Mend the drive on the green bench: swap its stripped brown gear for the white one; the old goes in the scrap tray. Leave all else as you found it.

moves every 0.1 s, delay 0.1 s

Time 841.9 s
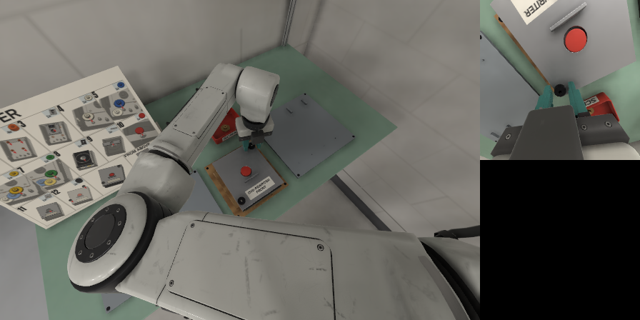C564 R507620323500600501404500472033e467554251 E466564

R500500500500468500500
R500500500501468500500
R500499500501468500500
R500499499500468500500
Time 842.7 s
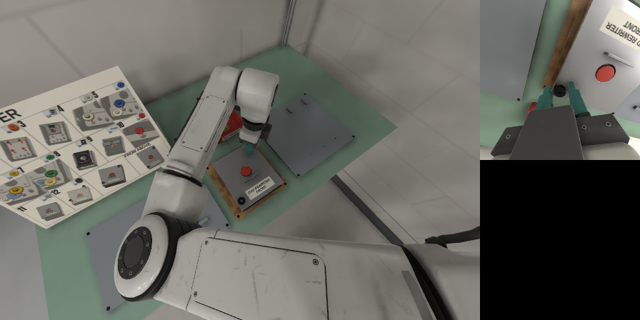C564 R507620322500600502465502406033e472565247 E466564

R500500500501468500500
R500499500501468500500
R500500500500468500500
R500500500500468500500
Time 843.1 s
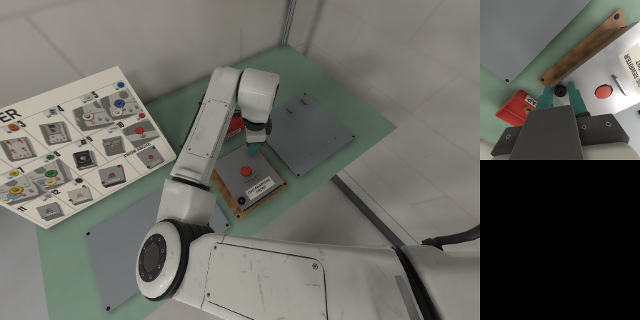C564 R508620322499600502511502401033e476571246 E466564

R500500500500468500500
R500499500500468500500
R501500500500468499500
R501500500501468500500
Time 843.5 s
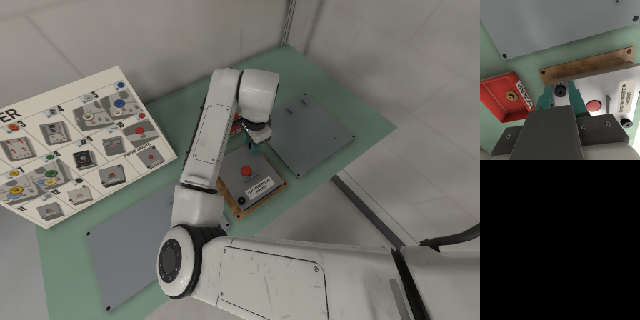C564 R508620322498600502554502416033e480577246 E466564

R501500500500468500500
R500499500500468500500
R500500500500468500500
R500500500500469500500
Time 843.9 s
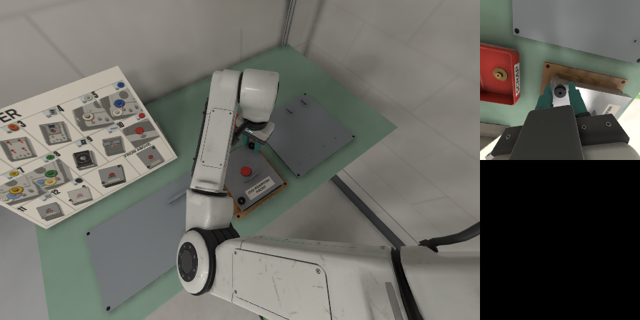C564 R508620323498600501586502450033e485584246 E466564

R500500500500469500500
R500500500501468500500
R500500500501475500500
R500499500500487500500
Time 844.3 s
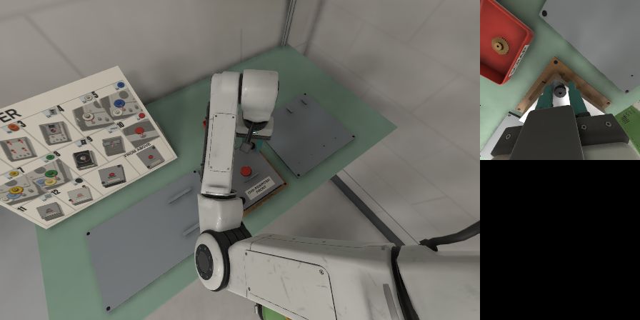C564 R508620323498600501600502493033e492590246 E466564

hold
hold
R500500499
hold
hold
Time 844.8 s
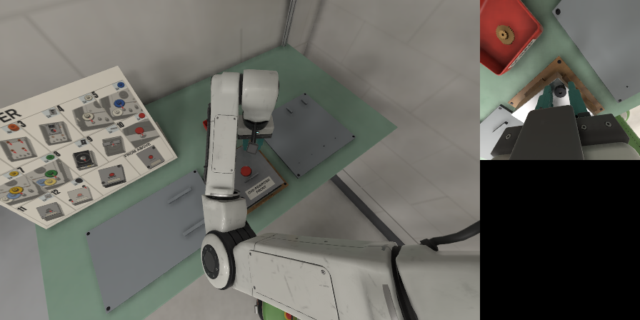C564 R508620323498600501600502505033e493591246 E466564

hold
R500500500500500500496
hold
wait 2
R501499500500500500496
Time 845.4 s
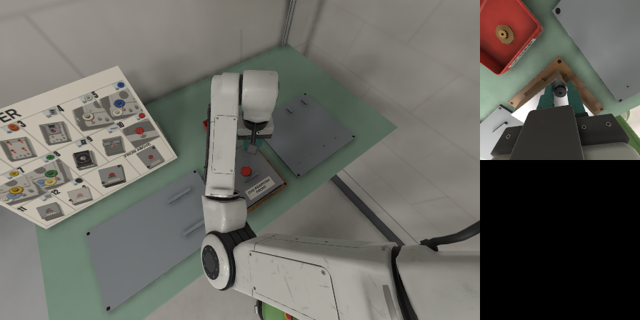C564 R508621323498600501600502505029e493591246 E466564

hold
R500499500500500500496
hold
R500500500500500500496
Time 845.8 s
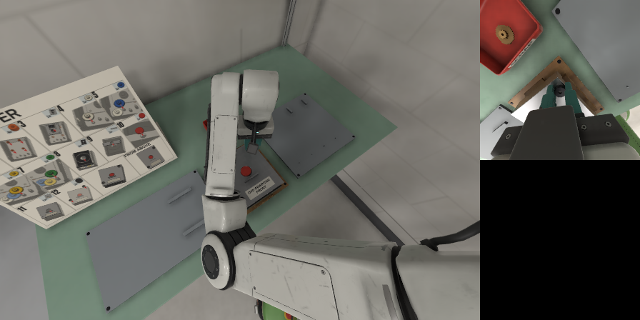C564 R508620323498600501600502505021e493591246 E466564

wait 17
R500500500500509500500
R500500500500525500500
R500500500500537500500
R500500500500541501500
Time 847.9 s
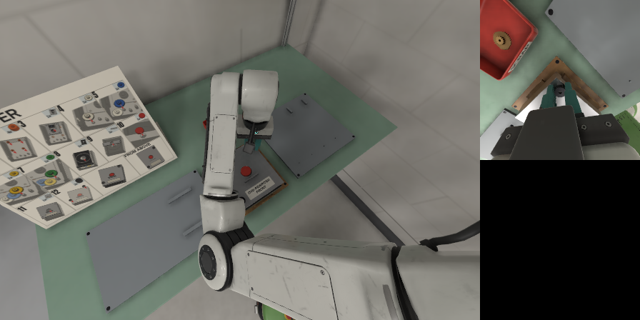C564 R508620323498600501599502489021e491590246 E466564

R500500500499541501500
R500500500499541501500
R500500500500542501500
R500500500500542501500
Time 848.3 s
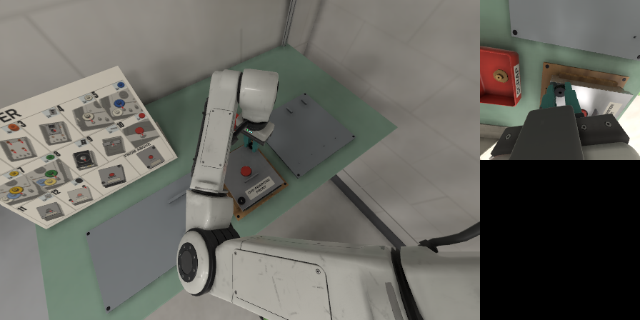C564 R508620322498600501576502435021e484582246 E466564

R500500500500541501500
R501500500500541501500
R501500500500541501500
R501500500500542501500
